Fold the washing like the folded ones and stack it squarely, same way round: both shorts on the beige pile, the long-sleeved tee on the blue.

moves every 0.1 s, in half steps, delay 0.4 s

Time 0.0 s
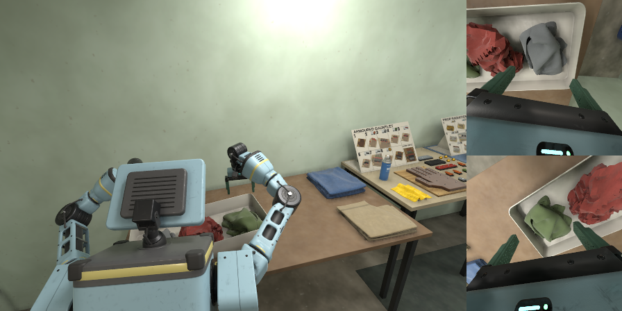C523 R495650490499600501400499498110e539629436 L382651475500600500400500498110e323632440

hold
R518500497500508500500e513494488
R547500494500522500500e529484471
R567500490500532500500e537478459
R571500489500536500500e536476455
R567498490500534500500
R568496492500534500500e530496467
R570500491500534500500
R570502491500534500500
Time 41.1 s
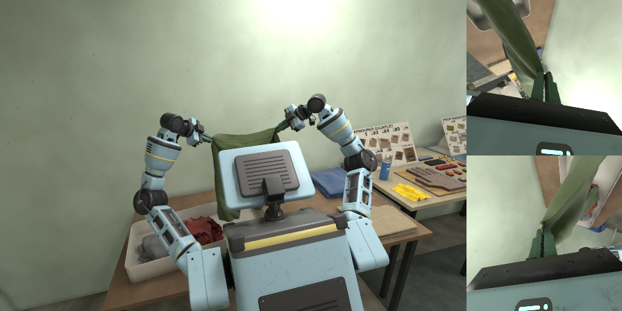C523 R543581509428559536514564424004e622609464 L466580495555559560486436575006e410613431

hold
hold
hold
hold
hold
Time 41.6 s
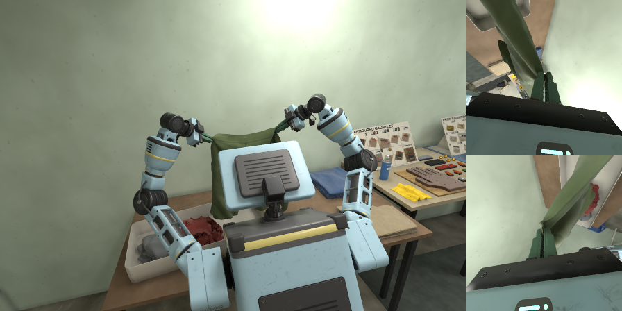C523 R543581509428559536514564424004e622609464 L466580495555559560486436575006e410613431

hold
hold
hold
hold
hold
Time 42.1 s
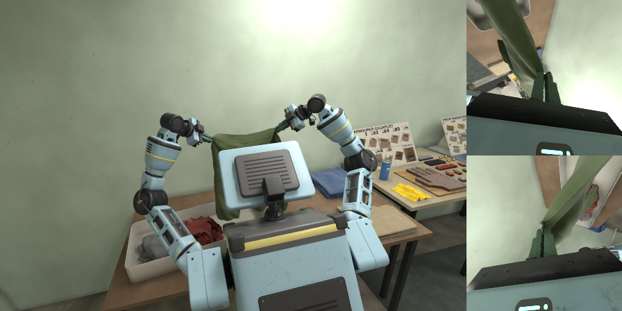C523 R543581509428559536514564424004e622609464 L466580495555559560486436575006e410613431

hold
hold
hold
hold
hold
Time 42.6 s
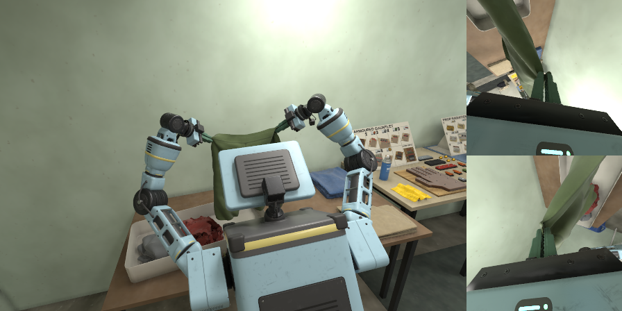C523 R543581509428559536514564424004e622609464 L466580495555559560486436575006e410613431

hold
hold
hold
hold
hold
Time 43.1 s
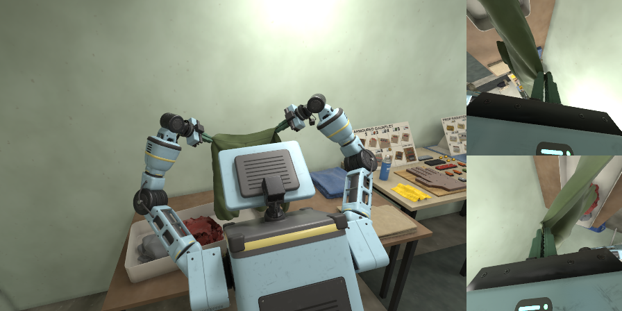C523 R543581509428559536514564424004e622609464 L466580495555559560486436575006e410613431

hold
hold
hold
hold
hold
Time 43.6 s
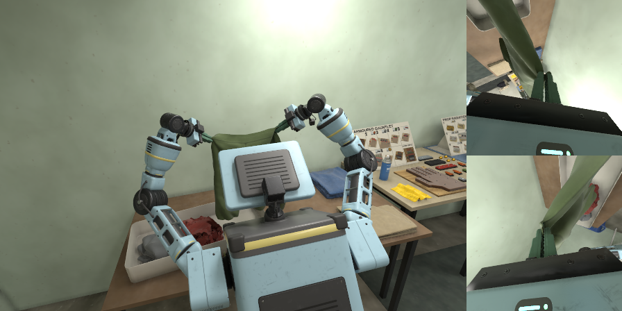C523 R543581509428559536514564424004e622609464 L466580495555559560486436575006e410613431

hold
hold
hold
hold
R499494496 L499494498
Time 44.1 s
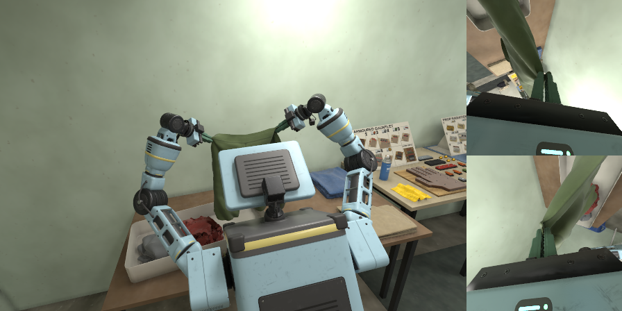C523 R543581509428559536514564424004e622609464 L466580495555559560486436575006e410613431

R498480494503500501500e483500517 L500482496e510496515
R500462494e470494527 L501464493502500499500e519488525
R500450496e464482523 L501450497e524474523
R501444497e463470515 L499446498e528462517
R501448497502500499500e471466509 L500450496503498501500e522462511
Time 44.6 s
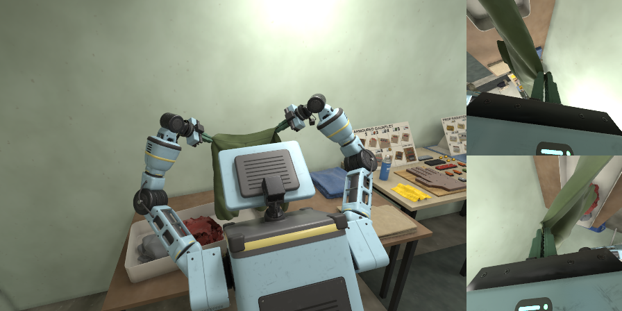C523 R543580509428559536514564425004e621609465 L466579495554559560486436575006e411613433

R501456497e483468505 L500456496e513464506
R501458497e486468503 L501458497e512462504
R499454498e483464500 L500454500e513458501
R500456500e483464500 L501456502e515460500
R499462503e483468500 L499462503e513464501
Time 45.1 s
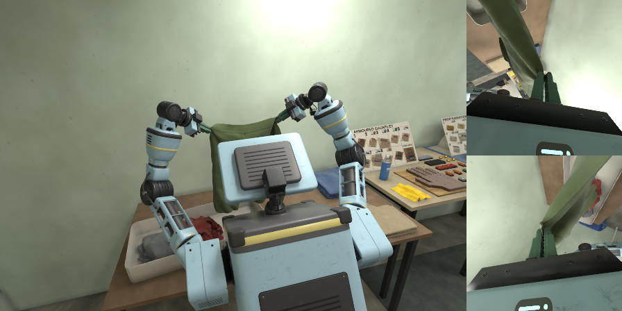C523 R543566508428558537514565426004e613602469 L466566493554558561486434574006e417604436

R499476507e487478501 L498476505497500499500e509474501
R497494510498500501500 L497494510
R499506509e488506507 L497506510e506506509
hold
hold
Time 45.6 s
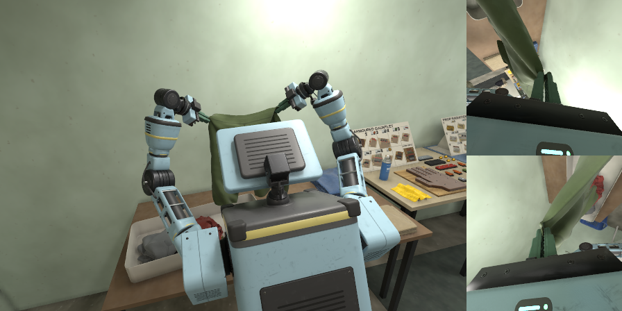C523 R543555508428558537514565426004e609593469 L466554494554558561486434574006e421594437

hold
hold
R500498500
hold
hold
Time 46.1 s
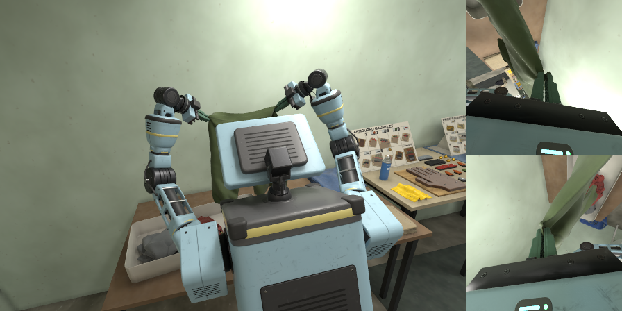C523 R543556509428559537514564425004e607594470 L466555495554558560486436575006e422595438

B499498500
B497494500
B495490500
B493486500
B492482500
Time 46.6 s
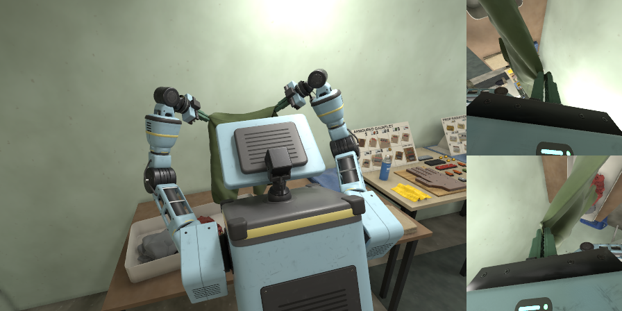C523 R542556509428559537514565425004e607594470 L466555495554558561486435575006e422595437

B490478500
B488475500
B487472500
B486470500
B484467500
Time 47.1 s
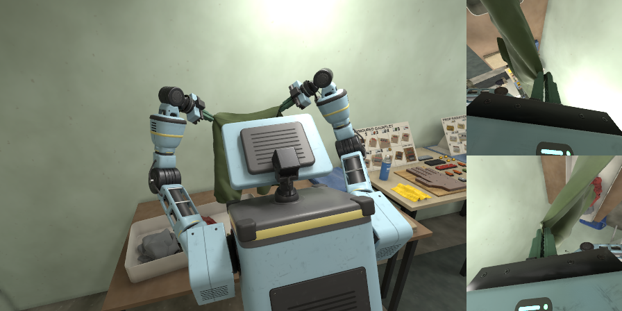C523 R550556507428559537514565425004e616594468 L473555493554558561486435575006e430595435

B483465500
B483463500
B482462500
B482461500
B482462500
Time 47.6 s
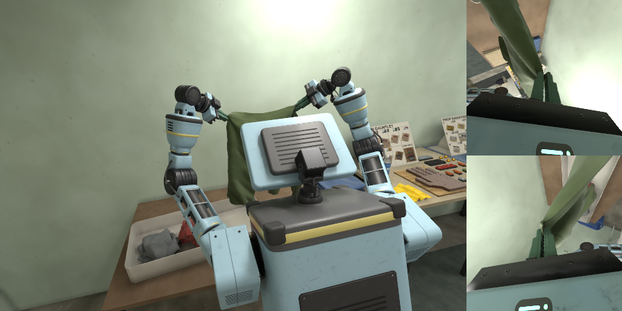C523 R567556503428559537514565425004e634594463 L490555488554558560486435575006e448595430

B482462500
B482462499
B482463499
B483465500
B484467500
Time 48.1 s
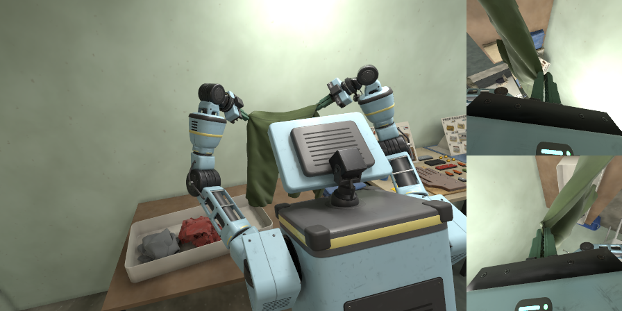C523 R589556497428559537514565425004e656594457 L513555483554558561486435575006e470595424

B485469500
L498500501 B487472500
B488475500
B490478500
B491481500
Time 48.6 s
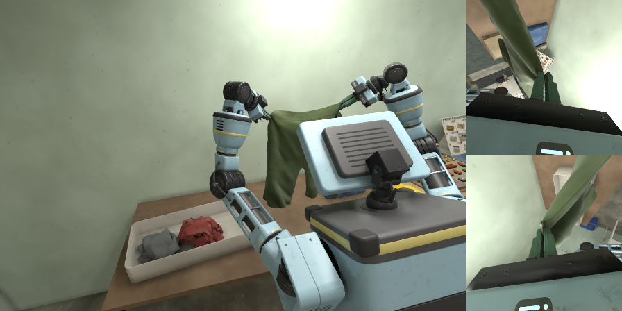C523 R610556491428559537514565425004e676594451 L533555477554558560486435575006e490595419

B493485500
B495490500
B497494500
hold
hold
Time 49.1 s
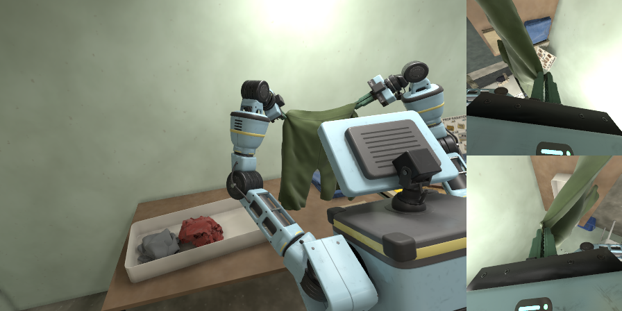C523 R623556488428559537514565425004e688594448 L546555474554558560486435575006e502595416

hold
hold
hold
hold
R500500500
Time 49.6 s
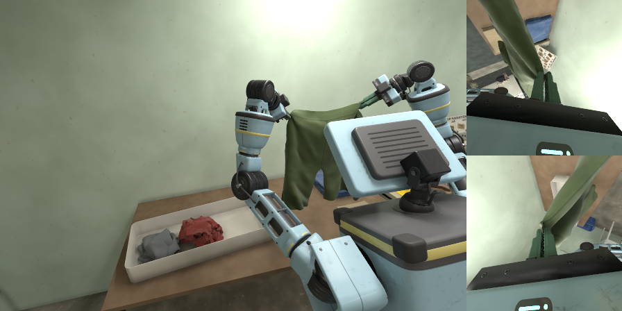C523 R625556487428559537514565425004e690594448 L548555473554558560486435575006e504595415

R499500503 L498500501
R495508526506502500500 L493508525505498502500
R489516554513504499500 L486516555511496506500
R486524572514506498500 L482524574514494507500
R486522577514506498500 L482522578514494507500
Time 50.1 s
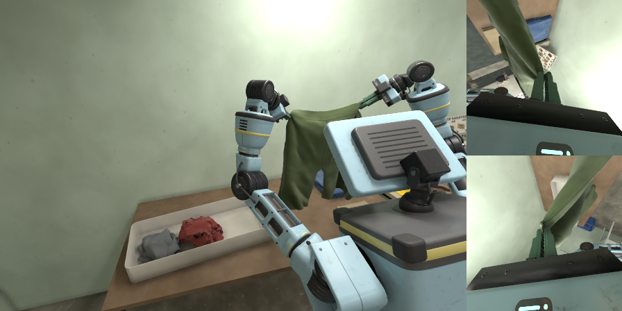C523 R625556487428559537514565425004e690594448 L548555473554558560486435575006e504595415

R487520574517506500500 L483520576516494507500
R488518572517506500500 L485518571516492507500
R488520572517508500500 L485522569516492509500
R488522572517508500500 L485522571516494509500
R487524574517506500500 L486524572516494507500
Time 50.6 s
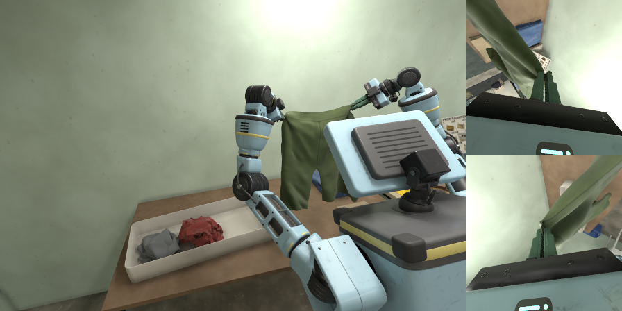C523 R622561503430555545513572432004e687597450 L545560489549555568487428568006e506598418

R485522575516506498500 L486522572514492507500
R486524572516506498500 L484520573516492507500
R487522570517506500500 L483518571516494509500
R489522569517506500500 L482522572516494509500
R490520571517508500500 L483524571516494507500
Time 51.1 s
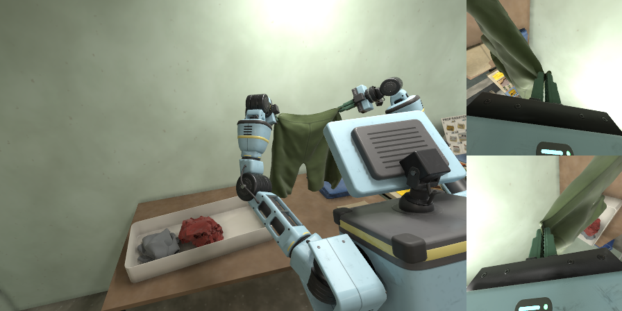C523 R619567523434548557510581443004e681601452 L541566508541548577489418557006e509602421

R490532562513508499500 L484536562513492506500
R492548549510506498500 L490548551509492505500
R493556542508506499500 L492556544508494503500
R494556539509506501500 L494558539508494503500
R494554539509506501500 L493558537506494504500
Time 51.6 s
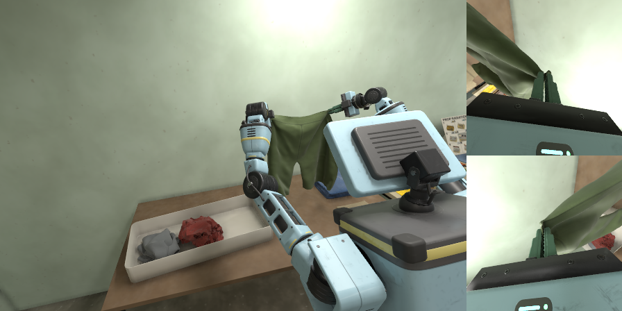C523 R615573542438541567509589454004e674603453 L537573527534540585492411545006e515603425

R494556539508506499500 L493556537506494504500
R494556539506508500500 L493556537508494503500
R492556540506508500500 L492558538508494503500
R492556527506504500500e499526503 L493556526505496502500
R496558510 L497554510
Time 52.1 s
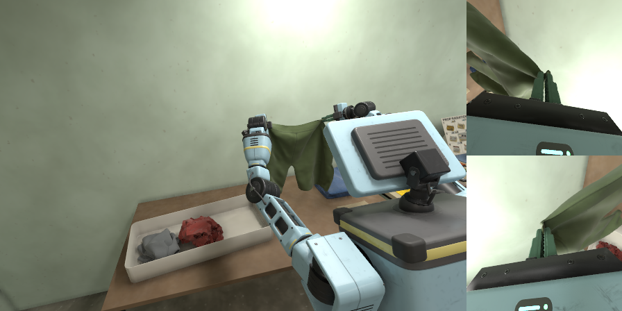C523 R614588553442536573507592461004e672613455 L535588539527536589493408539006e517613427

R502556499 L499556498
R503560497 L499560496e475546493
R504558483497500499500 L501556482497500499500
R505558464496500500500 L507558463496500500500
R510556449496500500500 L510556451496500500500
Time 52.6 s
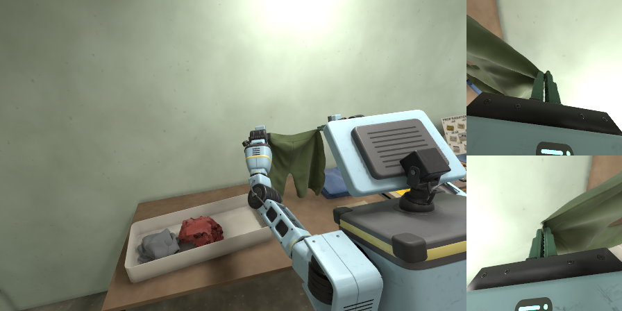C523 R612604560446533577507593464004e673622456 L534603545523533592493407535006e516623428

R511560448493500499500 L511558448495500498500
R512560450493498499500 L512558450495500498500
R510558451493498499500 L508558451493500499500
R508538467 L504540466
R503514486
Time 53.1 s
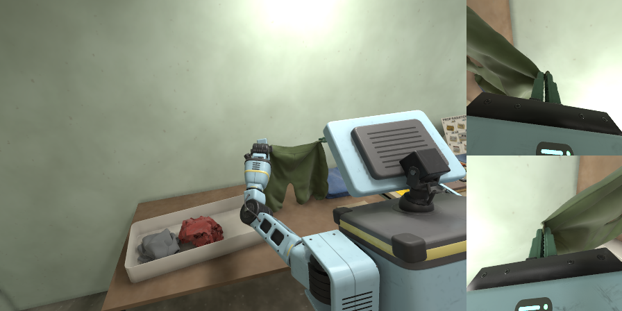C523 R614620552446536576507592461004e685636454 L535619537523535591493408538006e506638422

R499500498
hold
L502500499
hold
hold
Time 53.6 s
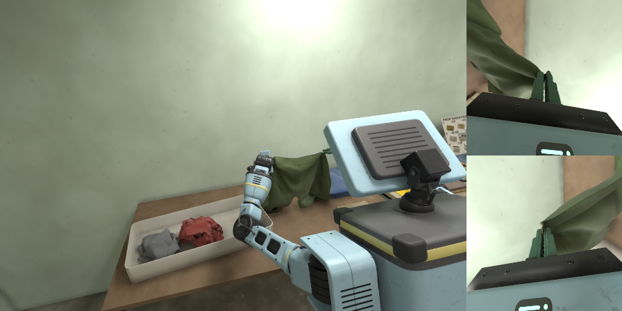C523 R615629544446539574508590458004e691643451 L536629529523538589492409541006e501645417

R500498500
hold
R500498500
hold
hold
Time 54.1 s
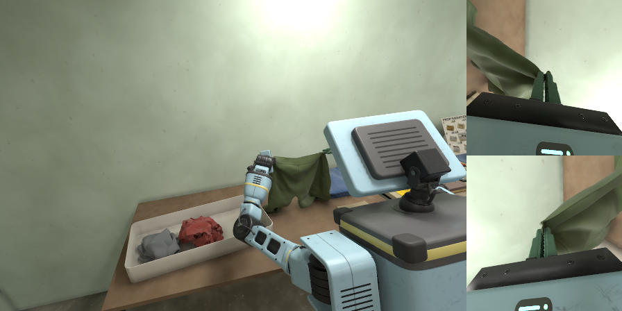C523 R615629544446539574508590458004e691643451 L537629529523539589492409541006e501645417

hold
R502524478498500501500 L505524481498500501500
R506548457496500500500 L510550459496500500500
R510562449495500498500 L511562448495500498500
R510556449495500498500 L509556447495502498500
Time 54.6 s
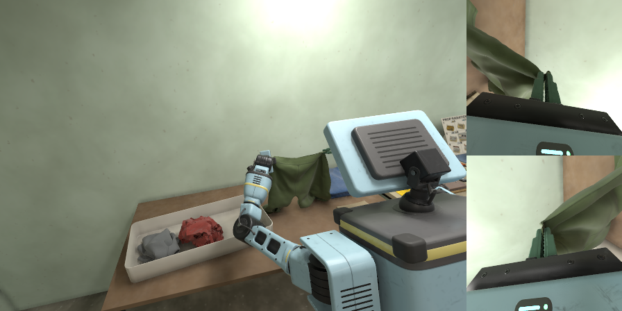C523 R615629544446539574508590458004e691643451 L537629529523539589492409541006e501645417

R510560449493500499500 L507558448493500499500
R510562451494500500500 L508560449493500499500
R510560451494500500500 L510558449494500500500
R510560449493500499500 L510558449494500500500
R509560447493500499500 L510558449493502499500
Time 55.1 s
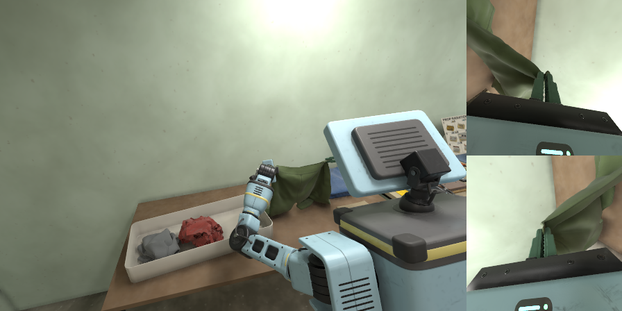C523 R617642532447543573509589454004e700653445 L539642518524542588491411545006e495655408

R510560449493500499500 L510560449495502498500
R508560449 L511560448495500498500
R508560449495500498500 L511558448493500499500
R509558447492502497500 L511558448492498501500
R511556446491504495500 L511558448491494504500
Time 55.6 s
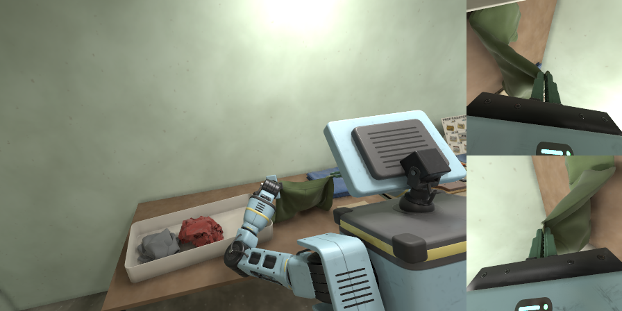C523 R620659519447547570509586449004e708661437 L541658504524547585491414550006e490664397

R509560447491506493500e516518476 L510560449489492504500
R509560447493508492500 L510560449491492504500
R509558447493508492500 L510562449491494504500
R509558447491506493500 L510560449489494504500
R511560446491506493500 L510558449489492504500
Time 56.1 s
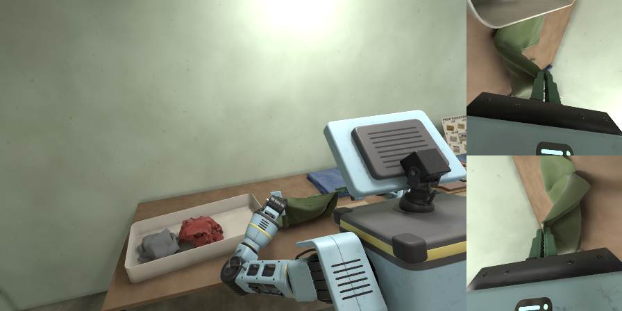C523 R622674505450553569511582444004e714668429 L544673490521553582490417555006e488671387

R511562446493508492500 L511558446489492504500
R511562446493508492500 L511558446491492504500
R510558449493506492500 L509558447491494504500
R511558448491506493500 L509558447488494503500
R513556445491508493500 L511556446489492504500
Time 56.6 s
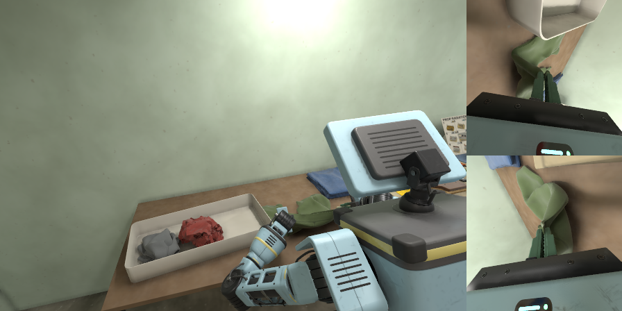C523 R625690490459561567512577437004e716674422 L546689476514561578489422562006e488677379

R512548444495508493500 L511548446493492505500
R511540442500506494500 L511540446498494505500
R511536442501506493500 L509534447498494505500
R511534442500506494500 L507534448499494507500
R511534442500506494500 L509534447499494507500
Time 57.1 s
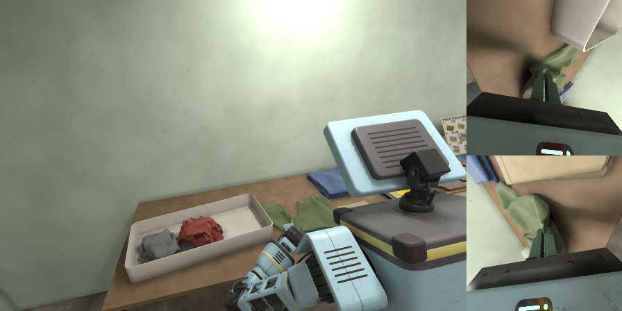C523 R628706476467568565512572431004e718680414 L549705462506568573487428568006e490683370

R510532444500506494500 L510530451498494505500
R505520464500504496500 L506518467499496503500
R501506487 L502508488e499500498
L500502500
hold
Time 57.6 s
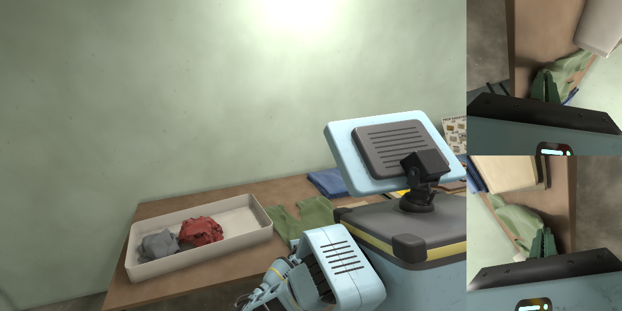C523 R631715460475570567513571431004e719685404 L551714447499569573488428568006e492687361

hold
hold
R500502500
hold
hold
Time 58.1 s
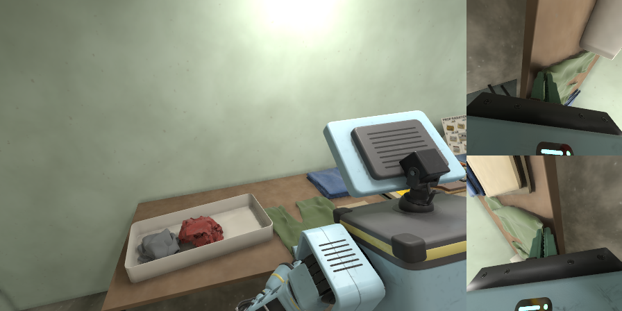C523 R631717457477570568513571431004e718686403 L552715445497569573487428568006e492687360

hold
R503508486 L503504490
R505514474e510498487 L504506483
R507514469 L505506481
R507512474 L505506481
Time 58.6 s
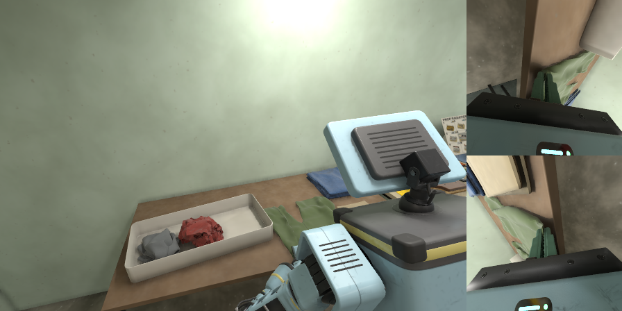C523 R631717457477570568513571431004e718686403 L552715445497569573487428568006e492687360

R503508481
hold
hold
hold
hold
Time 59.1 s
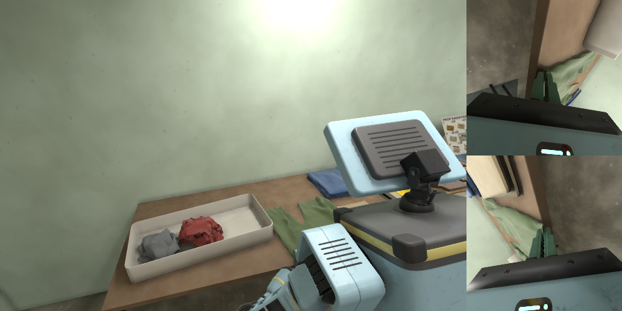C523 R632720451477570568513571431004e720686399 L553717441497569573487428568006e492687357

R500500500500500500514
R500500500500500500508
hold
hold
R500500500500500500512
R499500498
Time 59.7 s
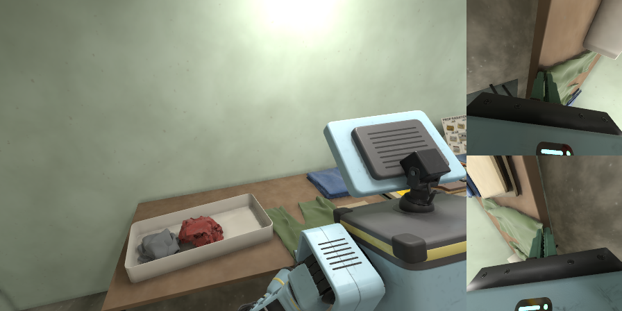C523 R632720451477570568513571431012e720686399 L553717441497569573487428568006e492687357

hold
hold
R502500499500500500512
hold
hold
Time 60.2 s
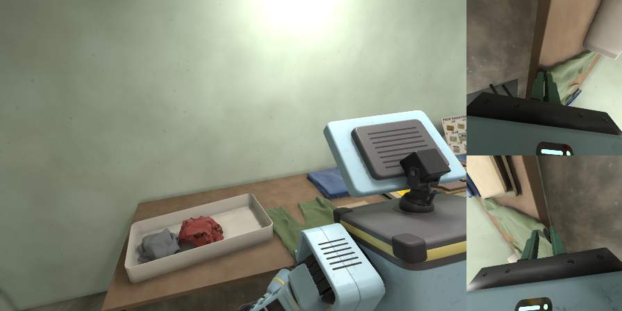C523 R632720450477570568513571431024e720686399 L553717441497569573487428568006e492687357

hold
R504498490500500500507
R514492475
R520486464500500500508
R522482463
R517478474497500499510
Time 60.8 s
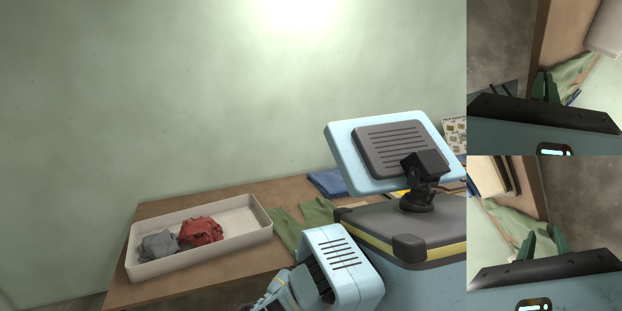C523 R632720450477570568513571431042e721686398 L553717441497569573487428568006e492687357

R510482492496500500500
R503490501
R501498502
hold
hold
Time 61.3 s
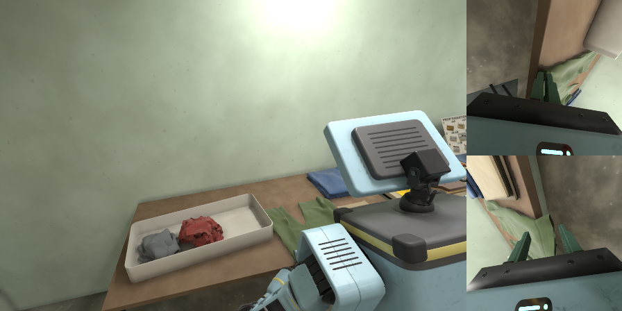C523 R637715442477571567513570430061e726683395 L553717441497569573487428568006e492687357

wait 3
R499500503490500497525
R498498505481500495500
R496496506476502494492
R497496508474502495500
R498490512472500494500
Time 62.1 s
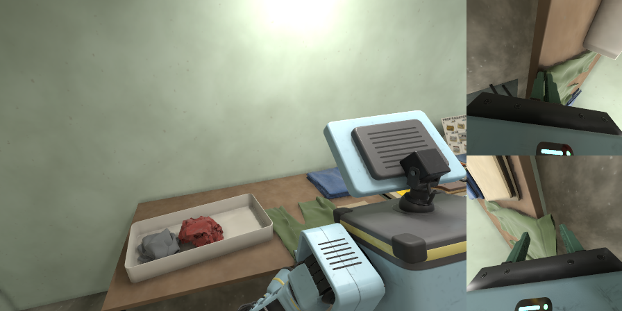C523 R637715443477572566513569429062e725683396 L553717441497569573487428568006e492687357

R499482513469500493500
R500476517467500494500
R499474520468502496507
R497470531475510497500
R493464542482520499508e462492550
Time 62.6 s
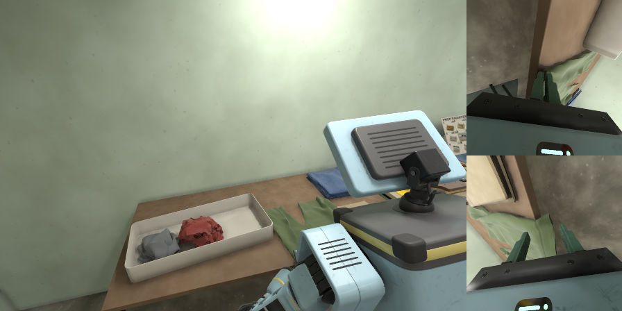C523 R637713445481586547516550415061e720683407 L553717441497569573487428568006e492687357

R493462546485526500500e467476558
R493464546487528501507e478462563
R495464547487528501500e482454561
R495462547487526499507e485448558
R495460545487526499500e486442555
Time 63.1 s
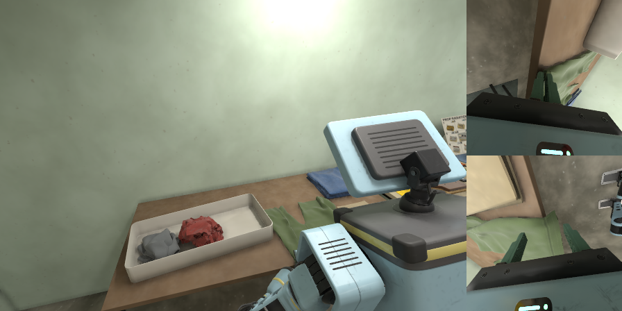C523 R636705453487595527507529404076e711680420 L553717441497569573487428568006e492687357

R492462544487528501503e485444549
R485460543490530502500e478444548
R477456539492532501503e472442548
R474452536492532501500e469440545
R476450536494532500503e471436540
